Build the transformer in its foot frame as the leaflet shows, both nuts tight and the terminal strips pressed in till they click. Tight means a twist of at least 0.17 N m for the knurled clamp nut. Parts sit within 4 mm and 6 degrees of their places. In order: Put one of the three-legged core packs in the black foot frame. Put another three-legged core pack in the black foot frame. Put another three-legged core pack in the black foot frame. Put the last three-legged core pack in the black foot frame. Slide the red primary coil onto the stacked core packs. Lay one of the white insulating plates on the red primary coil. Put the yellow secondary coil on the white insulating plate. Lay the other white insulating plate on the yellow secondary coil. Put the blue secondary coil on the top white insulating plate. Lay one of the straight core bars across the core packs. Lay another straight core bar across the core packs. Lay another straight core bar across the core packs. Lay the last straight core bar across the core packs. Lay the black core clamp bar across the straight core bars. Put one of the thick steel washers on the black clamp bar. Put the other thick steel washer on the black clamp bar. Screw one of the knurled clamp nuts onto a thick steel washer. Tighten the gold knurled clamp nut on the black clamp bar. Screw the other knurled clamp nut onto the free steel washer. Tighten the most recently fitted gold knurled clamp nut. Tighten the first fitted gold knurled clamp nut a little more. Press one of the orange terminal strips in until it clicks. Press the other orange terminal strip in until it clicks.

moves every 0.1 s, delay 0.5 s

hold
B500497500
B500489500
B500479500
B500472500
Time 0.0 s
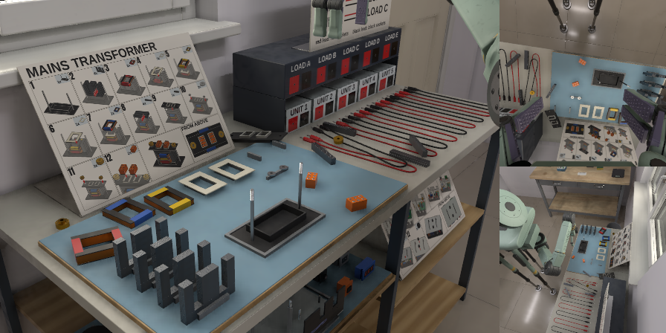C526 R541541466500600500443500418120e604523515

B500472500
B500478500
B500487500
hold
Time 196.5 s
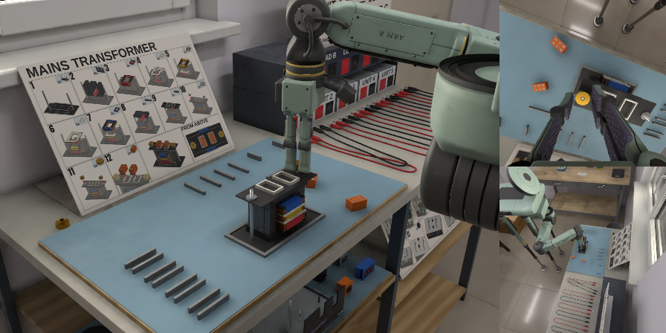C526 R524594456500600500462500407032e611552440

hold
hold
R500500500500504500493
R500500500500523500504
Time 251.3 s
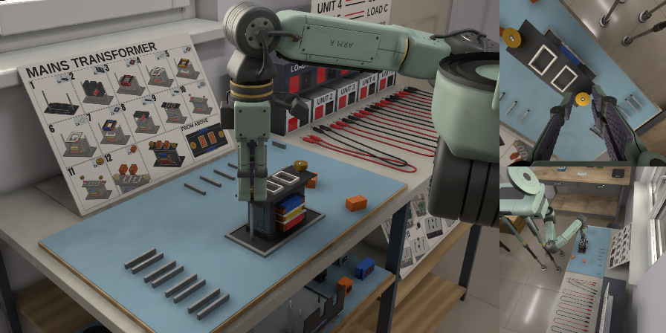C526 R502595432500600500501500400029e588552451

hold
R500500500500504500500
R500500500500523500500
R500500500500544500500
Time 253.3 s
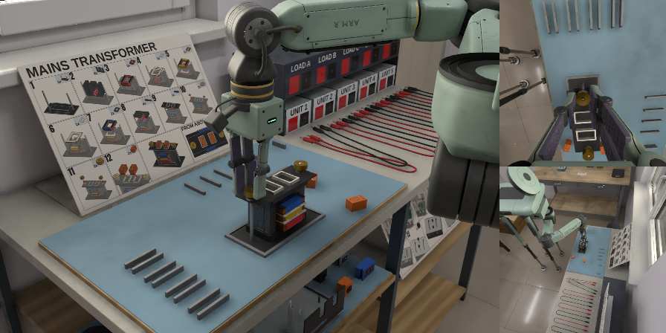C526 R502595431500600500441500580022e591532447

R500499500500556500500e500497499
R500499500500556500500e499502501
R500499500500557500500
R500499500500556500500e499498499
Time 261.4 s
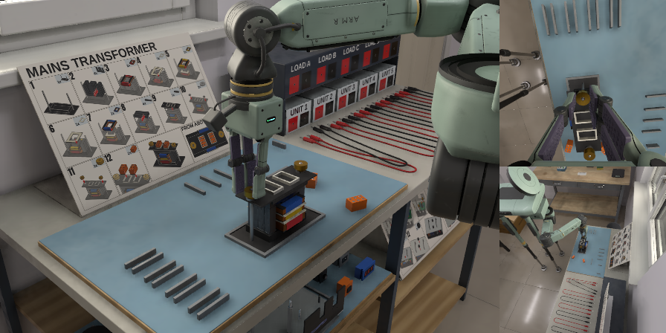C526 R502594431500600499441501580023e591530446

hold
R499500500500501500515
R499500500500500500509
R500500500500500500500
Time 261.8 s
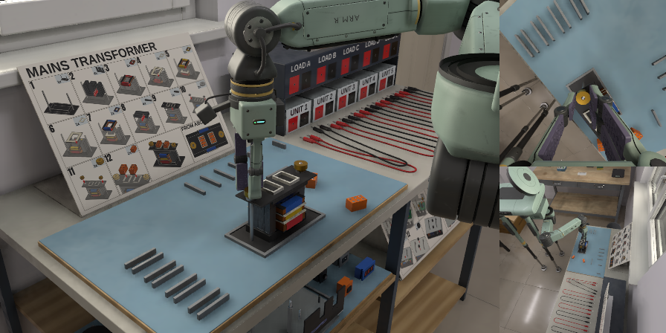C526 R502594431500600499477501597022e591529446

hold
R502494502
R504485505
R507483508500497500500
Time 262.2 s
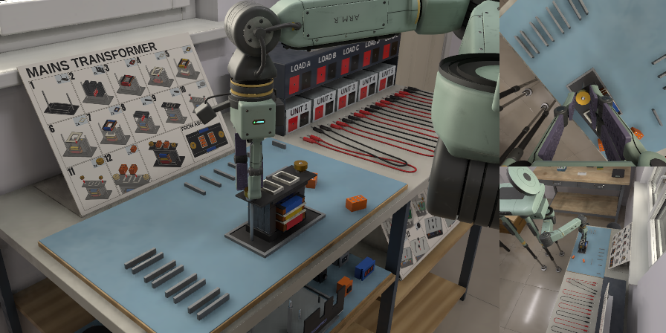C526 R502594431500600499478501598025e591529446

R510488512500491500500
R511494513500482500505
R511496513500472500500
R511497513500465500500
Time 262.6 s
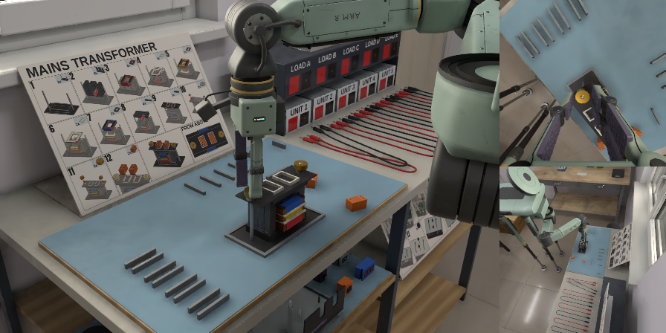C526 R502593432500600499478501597031e591528445

R513498514501462499497
R514499515501463499500
R515499516500463500500
R515499515500463500500
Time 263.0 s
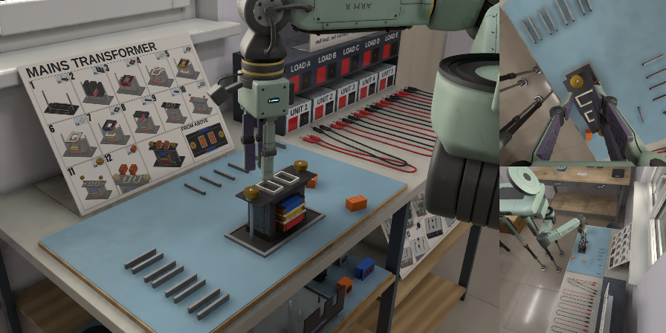C526 R506588437500600499460501591035e596529444

R513499514500462500500e511501494
R512500514501462500500e509499494
R511501513501463500500e507507497
R510502513500466500500e508503496
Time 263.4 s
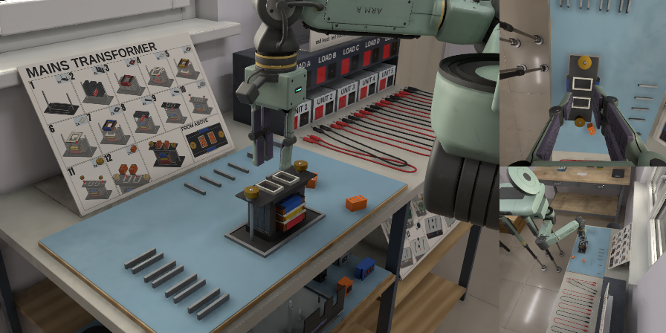C526 R512587443500600500417500556034e601536444

R510503512500473500500e508493493
R511506512501482499500e510495493
R511512512500492500500
R508513509500498500500
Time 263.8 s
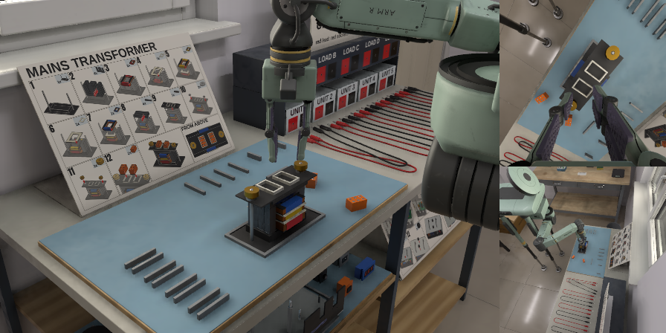C526 R518587449500600500400500504034e606539442

hold
R501501501
hold
hold
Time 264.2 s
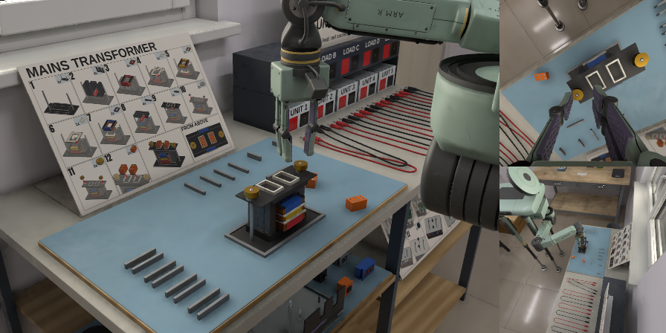C526 R522589455500600500405500469034e610540439

R500506499500500500503
R500510498
R500508498500500500496
hold
hold
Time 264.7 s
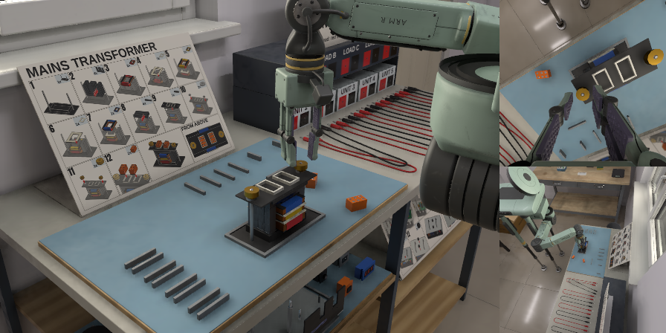C526 R524592456500600500405500469034e612542439

R500500500500500500482
hold
hold
hold
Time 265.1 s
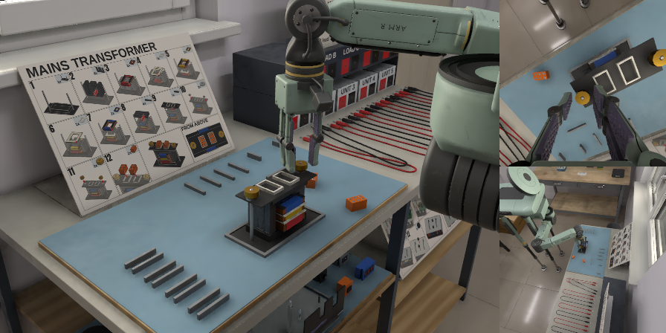C526 R524594456500600500405500469037e612543439

hold
R499500500500500500491
R499500500500504500500
R499500500500522500500
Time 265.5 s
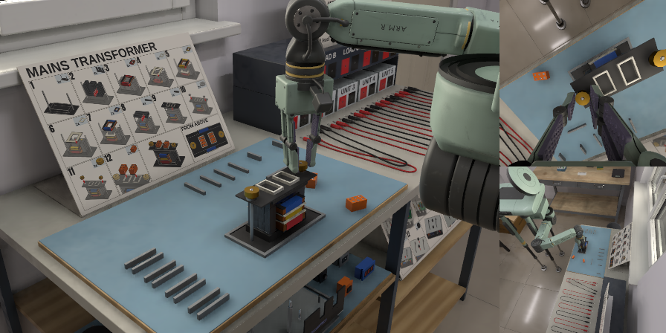C526 R524594456500600500405500469025e612543439

R499500500500543500500
R499500500500554500500
R499500500500556500500
R499500501500555500500
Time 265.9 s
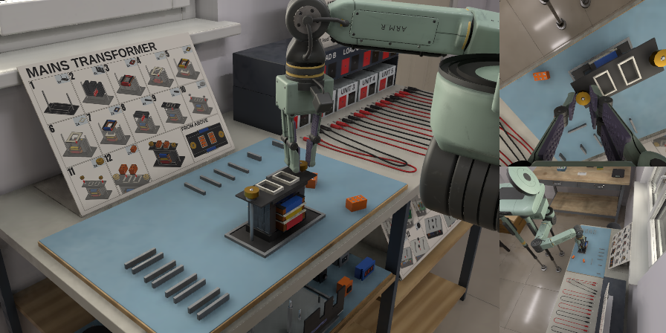C526 R524594456500600500405501469023e612543439

R499500501500555500500
R499500501501556500500
R499500501501555500500
R499500501501555500500
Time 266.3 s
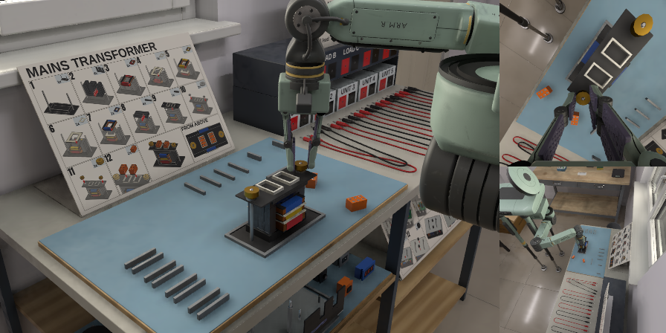C526 R524594456501600500402501521022e612539438

R499500501501555500500
R499500501501556500500e500497499
R500500501501556501500
R500499501501556501500e501500499
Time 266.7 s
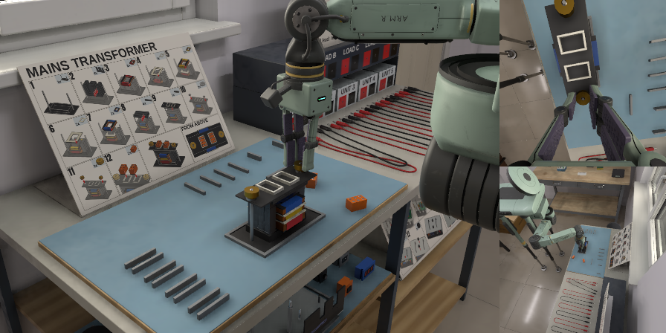C526 R524595456501600500448501586022e612533436

R500499501500557500500e500501501
R500499500500556500500e499499500
R500499500500556500500e500502501
R500500499500557500500
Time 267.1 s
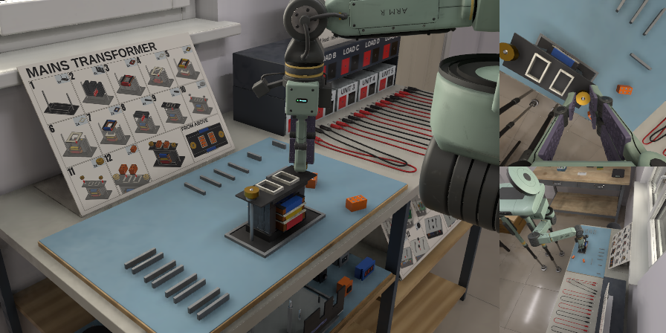C526 R524595456501600500526500597023e611528435

R500500499500557500500e499499500
R500500500500557500500e500503501
R500500500500556500500
R500500500500556500500e500500500
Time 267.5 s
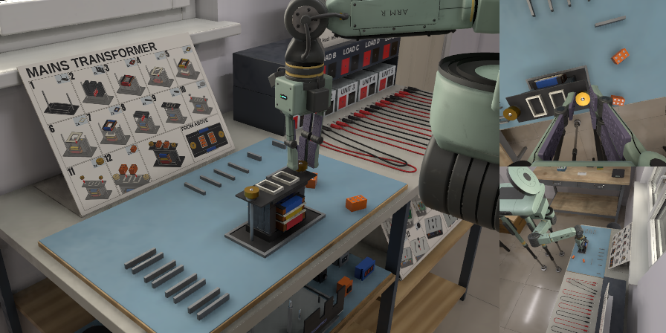C526 R524594456500600500588500548023e611527434

R500499500500557500500e500501500
R501499501500556500500
R501499500500553500500
R500499500500534500500
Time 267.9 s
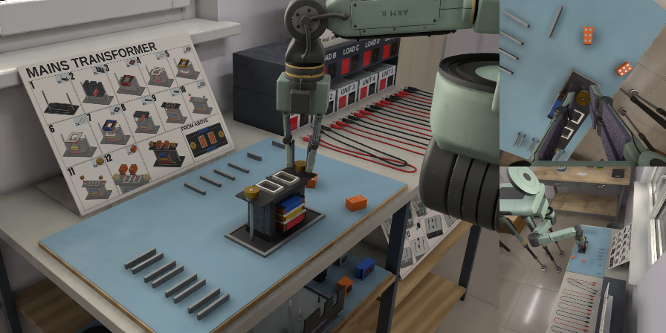C526 R524594456500600500597500477023e612528435

hold
hold
hold
R500500501500501500514
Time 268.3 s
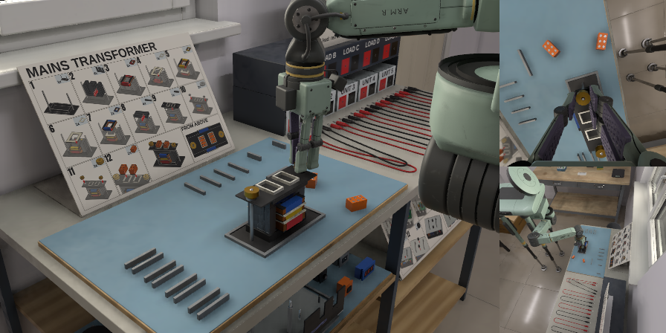C526 R524594456500600500541500409023e611526434

R500501501500497500509
R500501500500479500500
R500500499500459500500e503518506
R499500499500449500500
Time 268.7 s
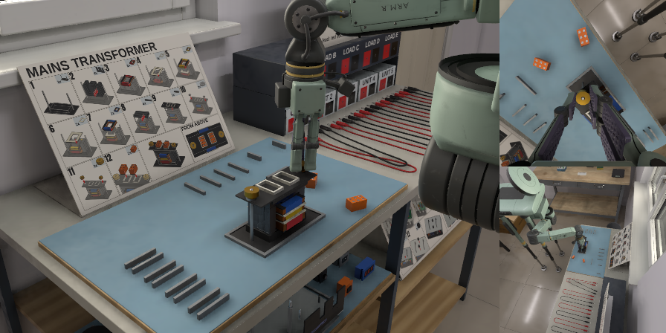C526 R524594456500600500513500401022e611522433

R499501500500449500500
R500500500500449500500
R500500500500448500500
R500500500500447500500
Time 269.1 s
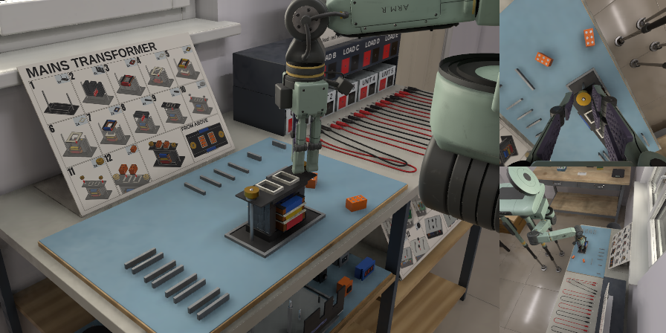C526 R524595456500600500533500406031e611524433

R500500500500449500500
R501500500501448500500
R501500500501448500500
R500500500500447500500e499516504
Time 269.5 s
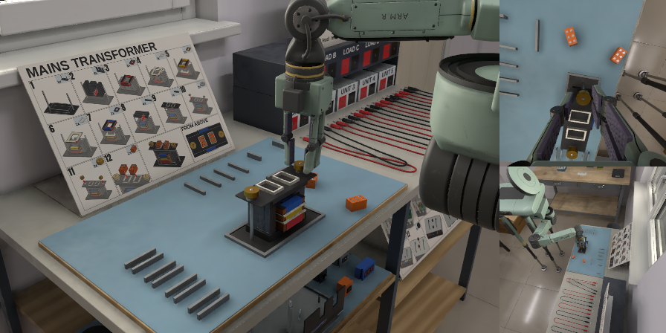C526 R524594456500600500590500455031e612532436

R500500500500452499500
R500500500500469499500
R500500500500489500500
R500500500
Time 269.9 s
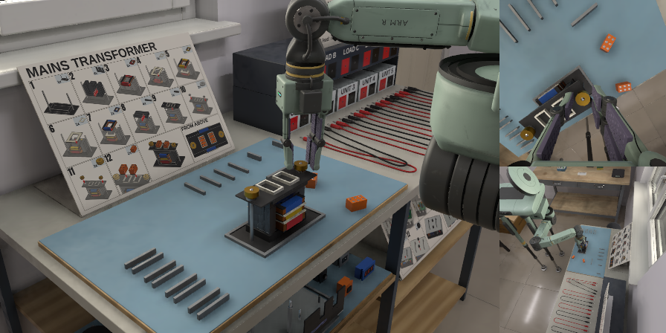C526 R524595456500600500595500531031e612538437

R500500500500500500484
hold
hold
hold
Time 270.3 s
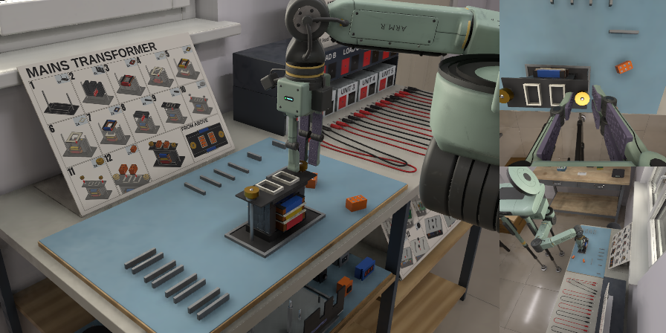C526 R524594456500600500565500576031e612543439

hold
hold
hold
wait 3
R500500501500500500491
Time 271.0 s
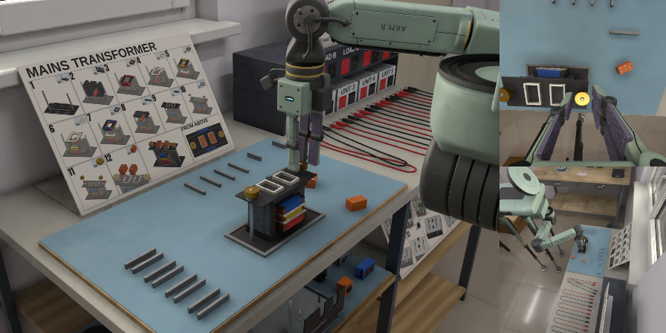C526 R524594456500600500564500577030e612543439

hold
R501500501500504500500
R501500501500522500500
R501499501500543500500
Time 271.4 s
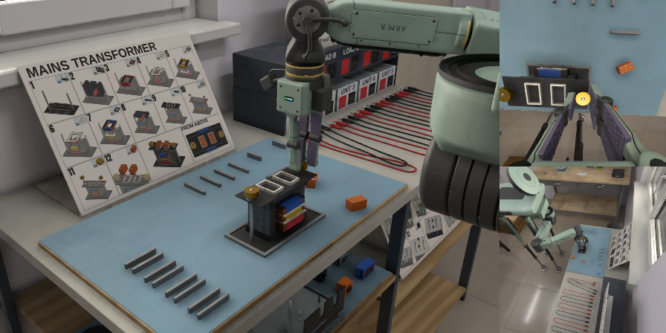C526 R524595456500600500564500577023e612543439

R500500501501553500500
R501500501501553499500e501487497
R500500500500540499500
R500500500500496500500
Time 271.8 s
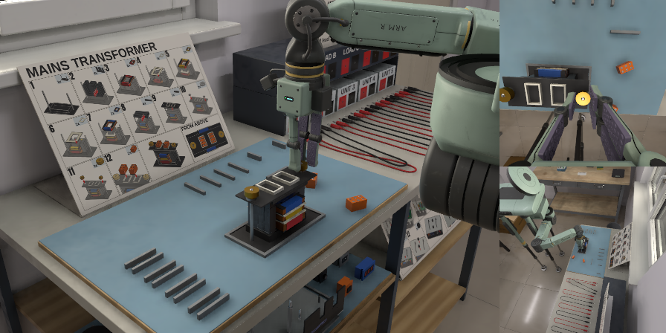C526 R524595456500600500566500575023e612543439

hold
hold
hold
hold
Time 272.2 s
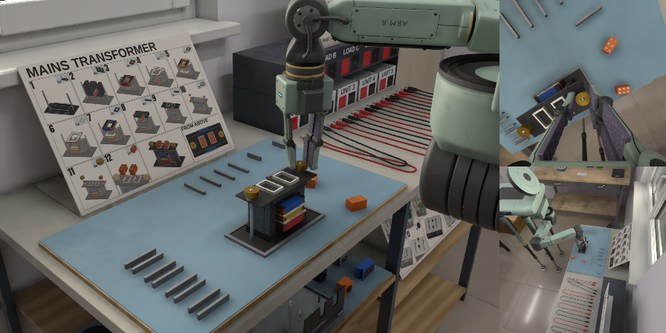C526 R524594456500600500598500518024e612538437

R500500501500519500500
R500500502500538500500
R500500502501542500500
R501500501501535500500
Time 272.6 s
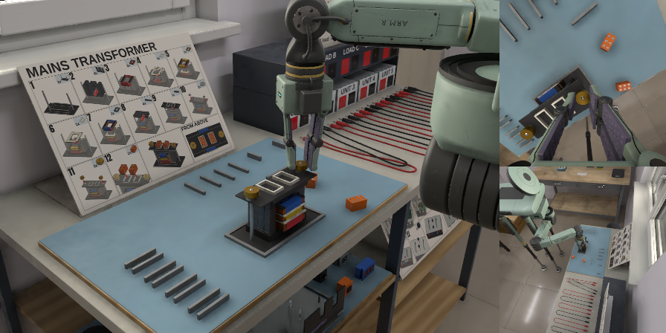C526 R524595456500600500598500521022e612538437

R501500501500521500500
R501500500500508500500
hold
hold
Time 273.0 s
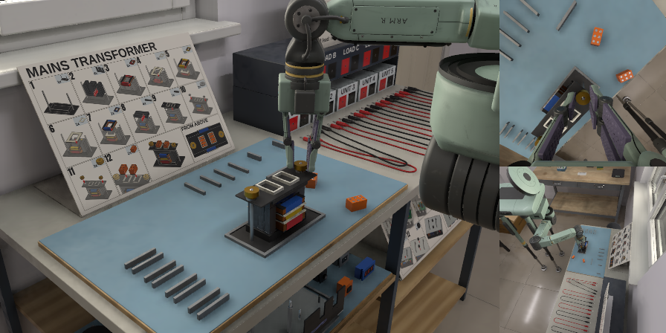C526 R524595456500600500599500487023e612536437

R500499500500508500500
R500499500500515500500
R500499500500511500500
R500499500500505500500
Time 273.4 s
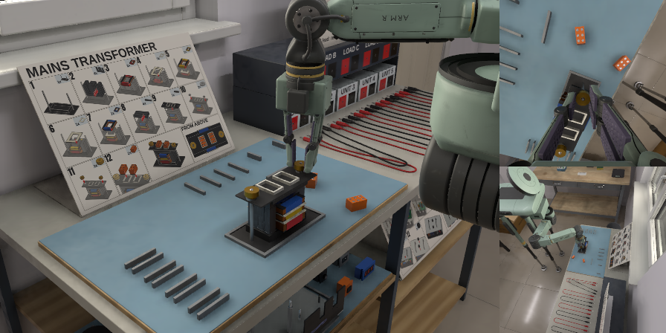C526 R524595456500600500593500463022e612533436

hold
hold
hold
hold
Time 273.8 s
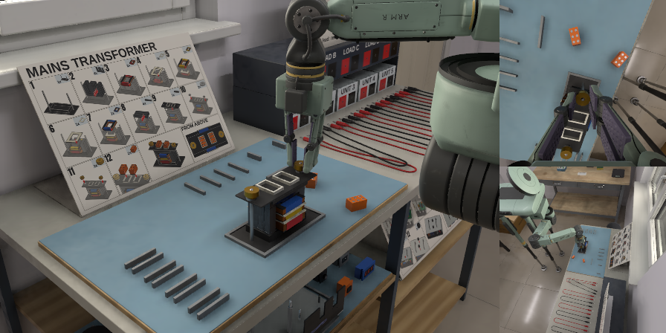C526 R524595456500600500588500452023e612532436

hold
hold
R500499500500501500515
R500499500500501500511
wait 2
R501495498
R503487496
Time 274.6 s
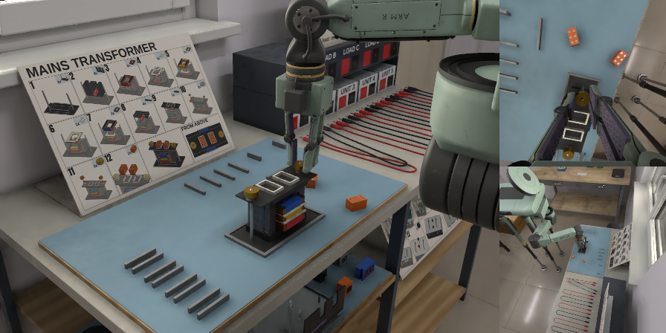C526 R524595456500600500587500451022e612531435

R508482492500496500500
R515484486500488500500
R523490484500480500515
R531499483499473500500
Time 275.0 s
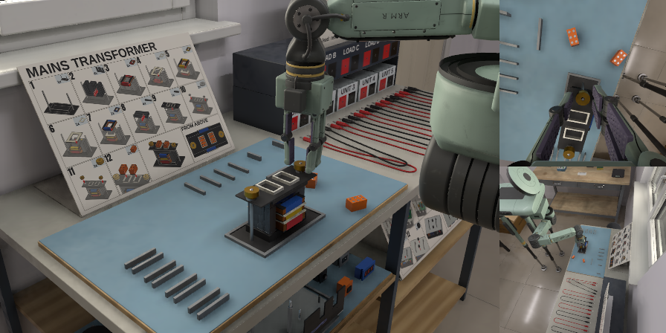C526 R524594456500600501587500450034e612531435

R533510492499469500500
R529520507500467499500
R526528519500466499500
R523532524500467499500
